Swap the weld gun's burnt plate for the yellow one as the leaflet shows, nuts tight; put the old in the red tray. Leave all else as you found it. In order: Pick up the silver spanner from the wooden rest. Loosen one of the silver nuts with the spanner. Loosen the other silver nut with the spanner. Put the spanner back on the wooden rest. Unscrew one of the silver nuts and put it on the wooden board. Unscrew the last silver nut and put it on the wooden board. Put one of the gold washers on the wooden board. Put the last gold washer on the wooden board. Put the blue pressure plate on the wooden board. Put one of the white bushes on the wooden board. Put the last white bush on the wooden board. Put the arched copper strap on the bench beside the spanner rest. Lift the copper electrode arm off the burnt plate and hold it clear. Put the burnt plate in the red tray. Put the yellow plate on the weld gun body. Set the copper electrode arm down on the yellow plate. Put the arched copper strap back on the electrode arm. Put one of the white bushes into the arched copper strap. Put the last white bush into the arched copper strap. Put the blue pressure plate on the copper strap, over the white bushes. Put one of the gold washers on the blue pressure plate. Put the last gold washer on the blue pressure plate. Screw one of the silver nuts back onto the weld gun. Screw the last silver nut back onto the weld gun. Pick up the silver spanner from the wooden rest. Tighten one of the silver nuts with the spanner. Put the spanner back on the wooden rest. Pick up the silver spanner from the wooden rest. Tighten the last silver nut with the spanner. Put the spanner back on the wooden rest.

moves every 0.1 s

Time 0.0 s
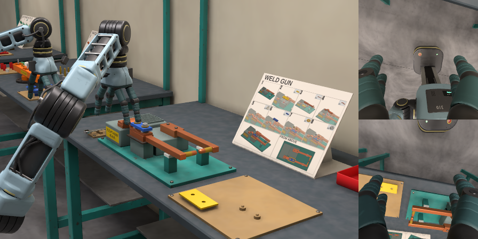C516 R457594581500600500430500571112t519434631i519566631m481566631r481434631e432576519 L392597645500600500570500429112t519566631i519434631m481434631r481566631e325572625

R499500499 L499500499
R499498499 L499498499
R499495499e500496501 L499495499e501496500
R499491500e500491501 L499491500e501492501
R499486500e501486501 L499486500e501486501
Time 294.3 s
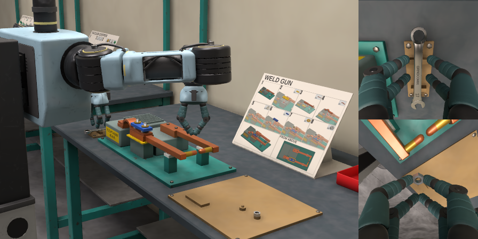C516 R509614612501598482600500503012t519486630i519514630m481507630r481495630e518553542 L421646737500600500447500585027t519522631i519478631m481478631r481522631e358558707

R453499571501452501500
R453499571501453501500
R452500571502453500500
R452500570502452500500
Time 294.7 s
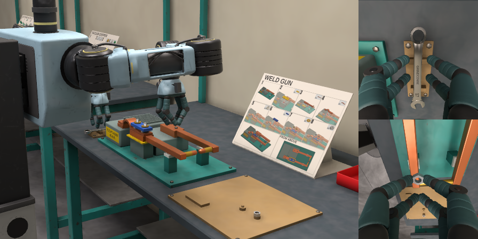C516 R494614636509598484584501554012t519486630i519514630m481506630r481495630e515552569 L421646737500600500447500585027t519522631i519478631m481478631r481522631e358558707

R453500570502452500500
R453499570501452501500
R454499569501453501500
R456500566502455500500
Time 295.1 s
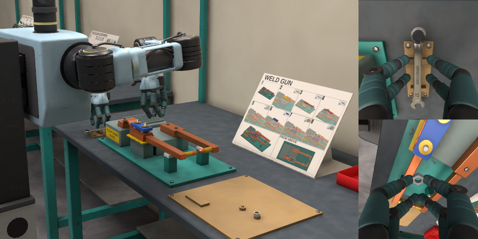C516 R480613659515598491544502590012t519486630i519514630m481506630r481495630e503553591 L421646737500600500447500585027t519522631i519478631m481478631r481522631e358558707

R462504556502464500500
R470508545502474500500
R478512533502485500500
R484514524
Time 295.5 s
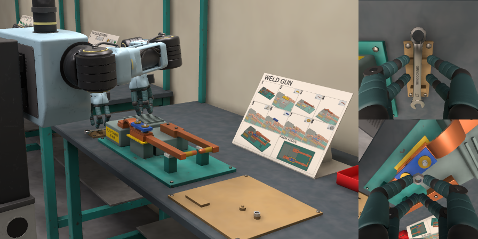C516 R470616674517598496517501599012t519486630i519514630m481506630r481495630e489555604 L421646737500600500447500585027t519522631i519478631m481478631r481522631e358558707

R490511514
hold
hold
R499500499
hold
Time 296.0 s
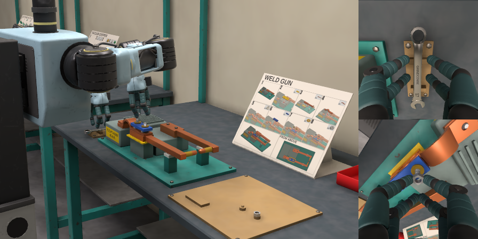C516 R468618677517599497516500599012t519486630i519514630m481506630r481495630e485557607 L421646737500600500447500585027t519522631i519478631m481478631r481522631e358558707

hold
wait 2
R500499497
hold
hold
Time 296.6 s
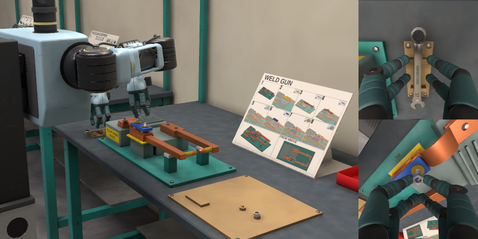C516 R468618677517599497516500599012t519486630i519514630m481506630r481495630e486556607 L421646737500600500447500585027t519522631i519478631m481478631r481522631e358558707

hold
hold
R499504498
R499508498
R499509498
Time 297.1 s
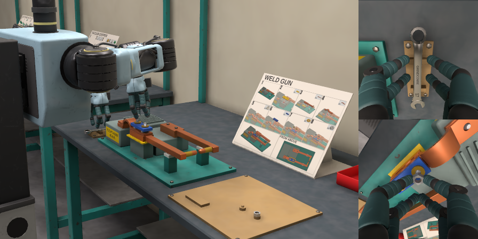C516 R468620677517599497516500599012t519486630i519514630m481506630r481495630e486557607 L421646737500600500447500585027t519522631i519478631m481478631r481522631e358558707

R499508498
R500506499
R499505498500504500500
R499503495500524500500
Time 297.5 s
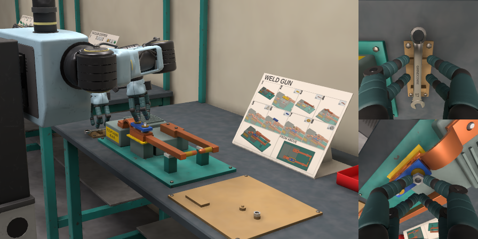C516 R468622677517599497519500598012t519486630i519514630m481506630r481495630e485558607 L421646737500600500447500585027t519522631i519478631m481478631r481522631e358558707

R497502492500547500500
R495500491500565500500
R493500491500573500500
R491499492500576500500
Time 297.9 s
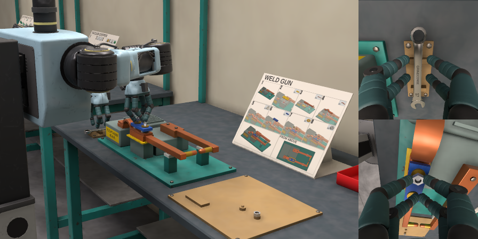C516 R466623675510599487578500562012t518486630i519514630m481506630r481495630e483560608 L421646737500600500447500585027t519522631i519478631m481478631r481522631e358558707

R490500494500577500500
R490500496500577500500
R490500498500577500500
R490499501500576500500
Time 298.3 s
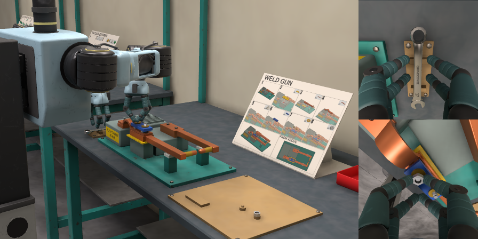C516 R463623674496599483598500479012t518486630i519514630m481506630r481495630e482562608 L421646737500600500447500585027t519522631i519478631m481478631r481522631e358558707

R490499503500576500500
R492500505500576500500
R493500506500577501500
R495499507500577501500
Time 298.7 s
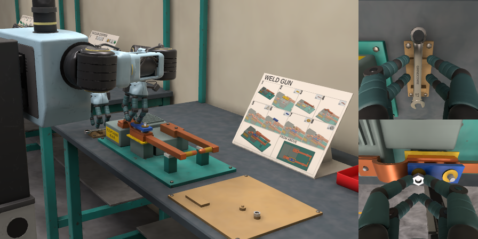C516 R460623676485599492547500412012t518486630i519515630m481506630r481495630e486563606 L421646737500600500447500585027t519522631i519478631m481478631r481522631e358558707

R498499508500577501500
R500499508500577501500
R502499508500577501500
R504500507500577501500
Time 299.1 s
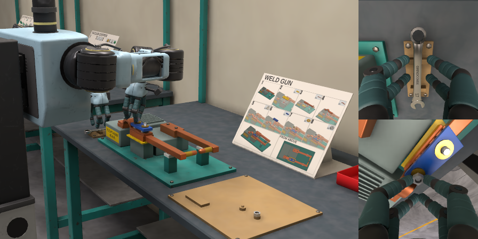C516 R460623680484598507461500408012t518486630i519514630m481506630r481495630e491563603 L421646737500600500447500585027t519522631i519478631m481478631r481522631e358558707

R506500507500577500500
R507499505500577501500
R509499503500577501500
R510499501500576501500
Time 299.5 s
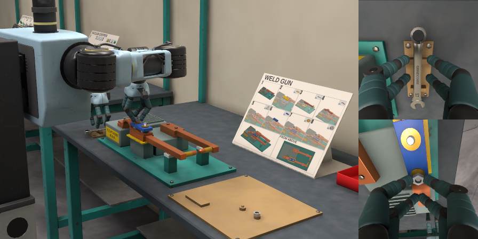C516 R463623682495598517404500471012t518486630i519514630m481506630r481495630e493561601 L421646737500600500447500585027t519522631i519478631m481478631r481522631e358558707

R510500499500576500500
R510500496500576500500
R509499495500573500500
R506499495500553500500
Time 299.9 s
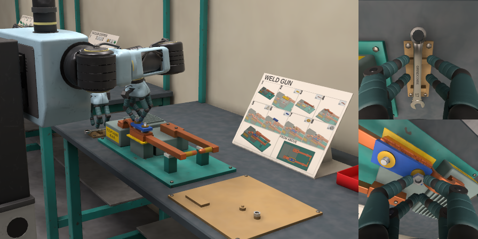C516 R466623682509598515415500553012t518486630i519514630m481507630r481495630e491558603 L421646737500600500447500585027t519522631i519478631m481478631r481522631e358558707

hold
hold
hold
hold
hold
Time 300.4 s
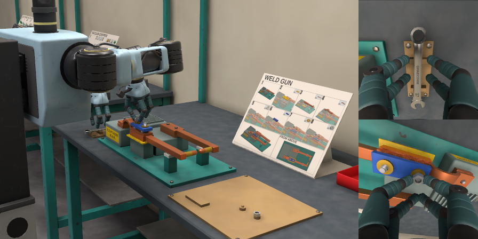C516 R467623681511598513424500565012t518486630i519514630m481507630r481495630e490558604 L421646737500600500447500585027t519522631i519478631m481478631r481522631e358558707

R497499500500476500500t500503499i500494498m500494497r500506497
R494499501500451500500t500501500i500501500m500499500r500499500
R491499501500431500500t500498500i500502500m500502500r500498500
R490499500501425500500t500496500i500504500m500504500r500496500
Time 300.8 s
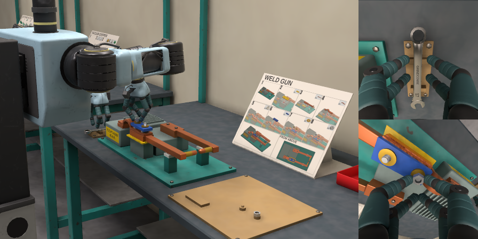C516 R465623682505599516404500529015t519485630i519516631m481507631r481493631e492559602 L421646737500600500447500585027t519522631i519478631m481478631r481522631e358558707

R489499498501423500500t500496500i500504500m500505500
R490499497501422500500t500497500r500497500
R491499494500422500500t500499500i500501500m500507500r500493500
R492500492500422500500t500501500i500499500m500507500r500491500
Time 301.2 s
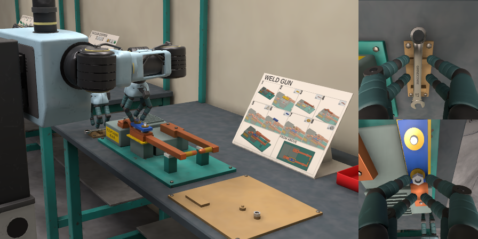C516 R461623681490599514417500444023t519481630i519520631m481512631r481489631e493561601 L421646737500600500447500585027t519522631i519478631m481478631r481522631e358558707

R494499490501422500500
R495500489501422501500
R497499488501422500500t500500501m500502500
R500499488500422500500
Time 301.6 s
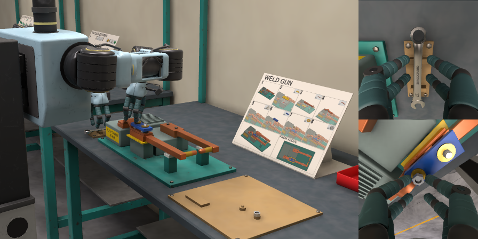C516 R460623678482598501492500400020t519482631i519519631m481518631r481482631e490563603 L421646737500600500447500585027t519522631i519478631m481478631r481522631e358558707

R502499488500422500500
R504500489500422500500
R506500490501422500500
R508499492501422500500
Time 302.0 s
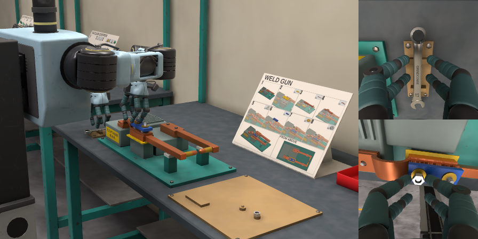C516 R461623675488598487572500431021t518482631i519518631m481519631r481482631e485563607 L421646737500600500447500585027t519522631i519478631m481478631r481522631e358558707

R510499494501422500500
R510499496500422499500
R510499498500422499500
R509499501500422499500
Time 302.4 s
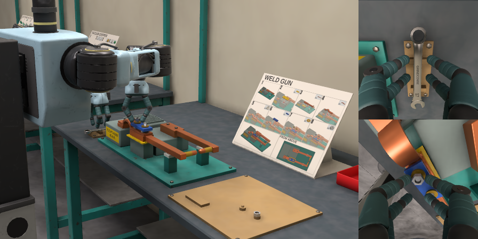C516 R464623674502599483599500513021t518482631i519518631m481519631r481482631e482561609 L421646737500600500447500585027t519522631i519478631m481478631r481522631e358558707

R509499503500422500500
R508499505500422500500t500504499i500496500m500496500r500504500
R507499506500422500500i500497499m500496499r500504499
R504499506500430500500i500497500m500496500r500503500
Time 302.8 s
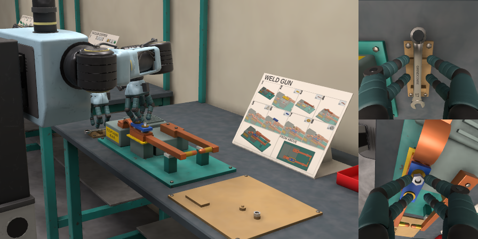C516 R467623676514599491552500586017t519483631i519517631m481516631r481484631e484559608 L421646737500600500447500585027t519522631i519478631m481478631r481522631e358558707

R501499501500472500500t500503499i500497499m500497499r500502499
R499500496500520500500t500506498i500492498m500493498r500506498
R496500492500556500500t500508497i500488496m500490496r500510496
R494500491500572500500
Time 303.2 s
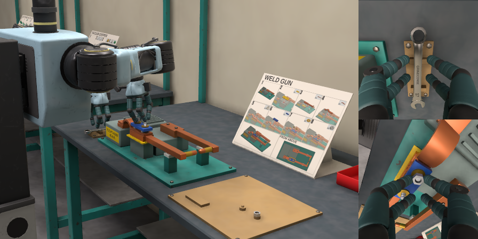C516 R468623676515599492548500588014t518485630i519515630m481510629r481489629e484559608 L421646737500600500447500585027t519522631i519478631m481478631r481522631e358558707

R492500491500577500500t500509497i500488495m500493497r500507497
R491499493500578500500i500489496r500504499
R490499495500578500500m500497499
R490499497500578500500
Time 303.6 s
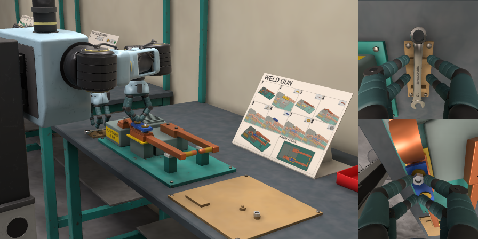C516 R464623674503599483598500518013t518486630i519515630m481507627r481493627e482561609 L421646737500600500447500585027t519522631i519478631m481478631r481522631e358558707

R490500500499578500500
R490500502499578500500
R491499504500578501500t500507498i500490496m500498499r500502499
R493499505500578500500t500506498m500499500r500501500
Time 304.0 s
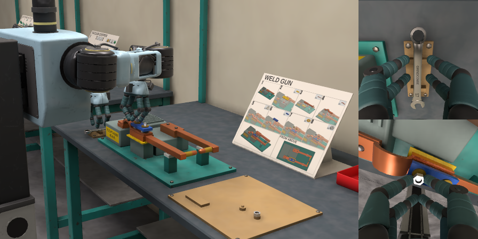C516 R461623675489599487576500435013t518486630i519515631m481507628r481493628e485562607 L421646737500600500447500585027t519522631i519478631m481478631r481522631e358558707

R495499507500578500500i500490496
R497500508500578501500t500505498i500491497m500500501r500499500
R499499508500578501500i500492497
R501499508500578501500i500493497m500501500r500499500
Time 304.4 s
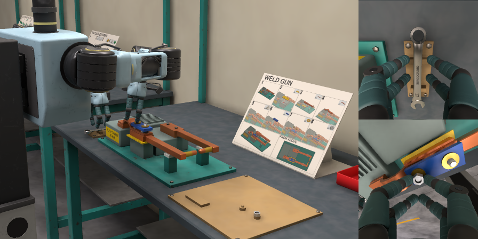C516 R459623678483599501497500400013t518485631i519515630m481507629r481492628e490563604 L421646737500600500447500585027t519522631i519478631m481478631r481522631e358558707

R504499508500578501500t500505499
R505500507500578500500i500492497
R507500505500578500500t500506498i500490496m500498499r500502499
R508499503500578501500i500490497
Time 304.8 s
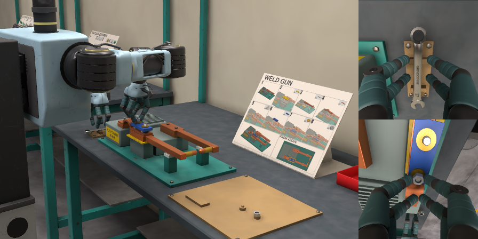C516 R461623681490599514420500440014t518485631i519515630m481508628r481492628e493560602 L421646737500600500447500585027t519522631i519478631m481478631r481522631e358558707

R509499501500578501500i500491497m500499500r500501500
R510499499500578501500t500505498i500492497
R510500497500578500500m500501500
R509500495500574500500r500499500
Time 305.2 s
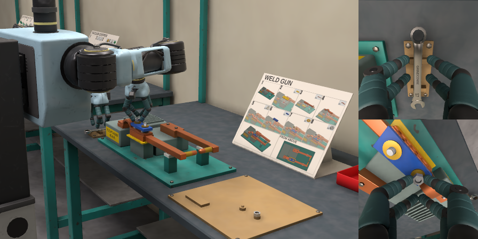C516 R465623682504599517403500524014t518485631i519515630m481508628r481493628e492558602 L421646737500600500447500585027t519522631i519478631m481478631r481522631e358558707

R506499496500553500500
R503499497500529500500t500506498m500499500r500501500
Rt500507498i500490496m500497499r500503499
Ri500488496m500496499r500504499
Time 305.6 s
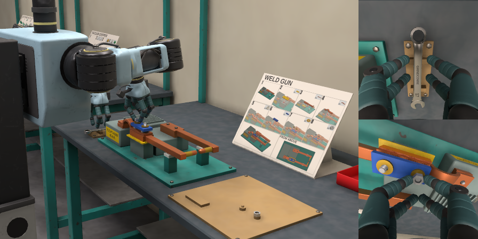C516 R467623681511599513424500565013t518485631i519515630m481508628r481493628e490557604 L421646737500600500447500585027t519522631i519478631m481478631r481522631e358558707

Rt500505498i500493497m500501500r500499500
Rt500505499i500493498
R498499499501487500500t500502499i500497499m500501500r500499500
R495499501501463500500t500501500i500500499m500499500r500501500
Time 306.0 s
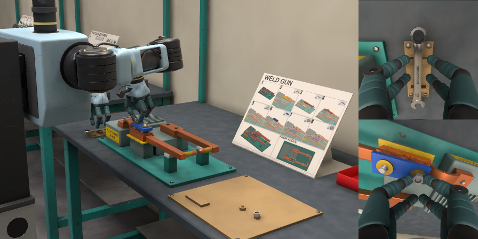C516 R467623681511599513423500563014t518485631i519515630m481508628r481492628e490557604 L421646737500600500447500585027t519522631i519478631m481478631r481522631e358558707

R492499501501441500500t500498500i500502500m500501500r500499500
R490499501500429500500t500497500i500503500m500503500r500497500
R490500499500424500500
R490500497501423500500m500502500r500498500
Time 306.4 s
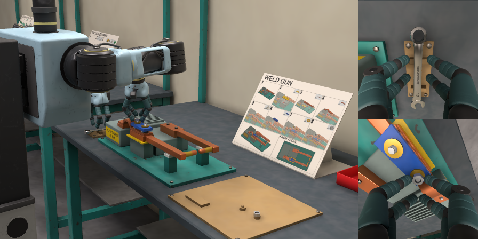C516 R464623682499599517400500496019t518482631i519518630m481510628r481490628e492559602 L421646737500600500447500585027t519522631i519478631m481478631r481522631e358558707

R490500495501422500500i500499500
R492499493501422500500m500502500r500498500
R493499491501422500500i500500501m500505502r500495502
R494499489501422500500m500506502r500494502
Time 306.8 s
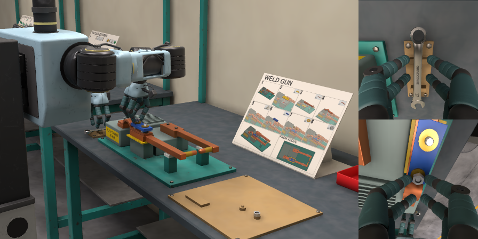C516 R460623680486598510440500420019t518482631i519517630m481512628r481488628e492561602 L421646737500600500447500585027t519522631i519478631m481478631r481522631e358558707

R496499488501422500500m500505502r500495502
R499500488501422500500r500496501
R501500488501422500500t500499500i500501500m500502501r500497501
R503499489500422500500m500502501
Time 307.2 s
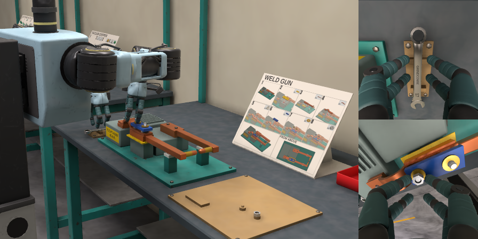C516 R460623677483598496525500403020t518482631i519518631m481517630r481483630e488563605 L421646737500600500447500585027t519522631i519478631m481478631r481522631e358558707

R505499490500422500500
R507499491500422499500
R509499493501422500500m500501500
R509499495501422500500
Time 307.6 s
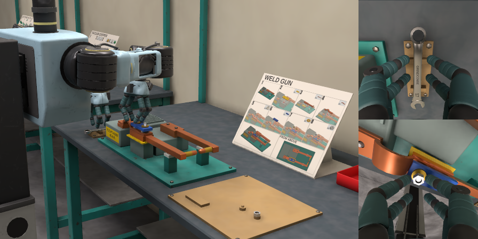C516 R462623674493598484591500459022t518481631i519519631m481518631r481482631e483562608 L421646737500600500447500585027t519522631i519478631m481478631r481522631e358558707

R510499497501422500500
R510499499500422499500
R510499501500422499500
R509499504500422499500
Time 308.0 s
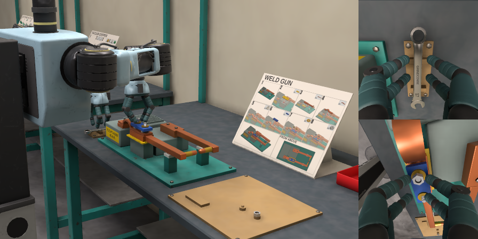C516 R466623674508599485589500545022t518481631i519519631m481519631r481482631e482560609 L421646737500600500447500585027t519522631i519478631m481478631r481522631e358558707

R507500506500422500500t500501500i500497500m500498500r500502500
R505500507500422500500t500505499i500492498m500493498r500507498
R503499504500449500500t500501500i500498500m500498500r500501500
R500499498500497500500t500504499i500494498m500494498r500505498
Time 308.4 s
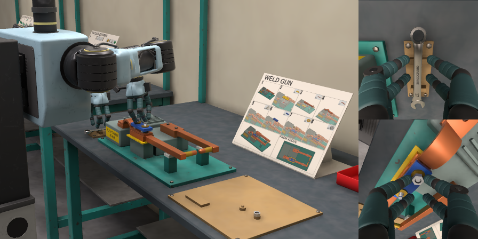C516 R468623677516599496526500597017t518483631i519516631m481515630r481486630e485558607 L421646737500600500447500585027t519522631i519478631m481478631r481522631e358558707

R498499493500541500500t500506498i500489496m500491497r500508497
R495500491500566500500t500507497i500488495m500490496r500510496
R493500491500575500500t500508497i500487495m500491497r500509497
R491499492500577500500
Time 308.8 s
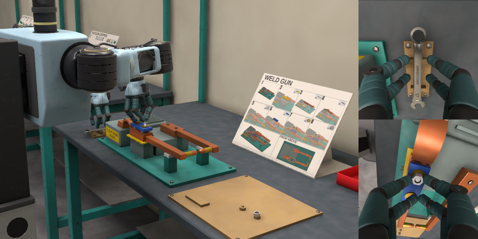C516 R467623675511599488574500567014t518485630i519514630m481507627r481493627e483559608 L421646737500600500447500585027t519522631i519478631m481478631r481522631e358558707

R490499494500578500500
R489499496500578500500m500497499
R489499498500578500500
R489499501500578500500
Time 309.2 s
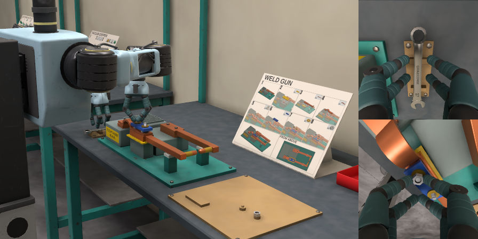C516 R463623674497599483599500485013t518485630i519514630m481507628r481493627e483561608 L421646737500600500447500585027t519522631i519478631m481478631r481522631e358558707

R490499503500578501500
R492499505500578501500
R494499506500578501500
R496499508500578501500
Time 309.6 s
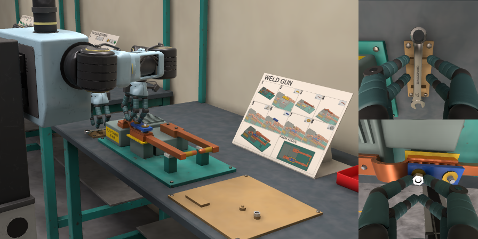C516 R460623676485599492550500413013t518485630i519515630m481507628r481493627e487562606 L421646737500600500447500585027t519522631i519478631m481478631r481522631e358558707

R498499508500578500500
R500499509500578501500
R502499508500578501500
R504499507500578501500
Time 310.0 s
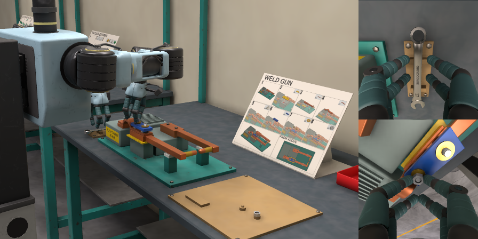C516 R460623679484598507464500407013t518485630i519515630m481507628r481493627e491562603 L421646737500600500447500585027t519522631i519478631m481478631r481522631e358558707

R506499506500578501500
R508499505500578501500e502496499
R509499503500578501500
R510499500500578500500
